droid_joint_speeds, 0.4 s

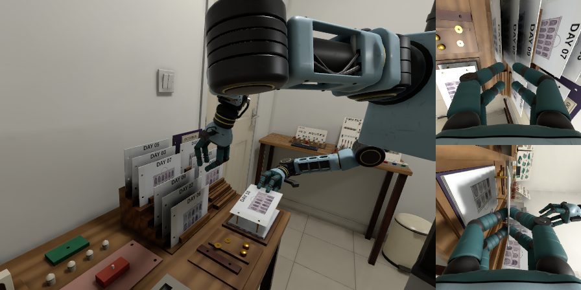R joints 22 1 -37 51 101 -75 -112, 373 117 83, -28 95 -15, -8 14 99, 0, tips 18 -5 130, 19 6 130, -19 5 130, -19 -6 130. L joints 74 90 -89 131 -117 72 71, 400 359 218, 27 12 -95, 86 41 30, 12, tips 18 14 131, 19 -14 131, -19 -14 131, -19 14 131. Torso joints 812. Base. Camera -101 684 454, 78 -56 -28, -56 -83 8

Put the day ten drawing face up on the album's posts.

[0.01, -0.02, 0.01, -0.11, 0.01, -0.02, -0.10, 1.00, 0.000, 0.000, 0.000, 0.000, 0.000, 0.000, 0.000, 0.000, 0.000, 0.000, 0.000, 0.000, -0.11, 0.18, 0.00, -0.38, 0.03, -0.43, -0.45, 0.89, 0.000, 0.000, 0.000, 0.000, 0.000, 0.000, 0.000, 0.000, 0.000, 0.000, 0.000, 0.000, 0.000, 0.000, 0.000, 0.000]
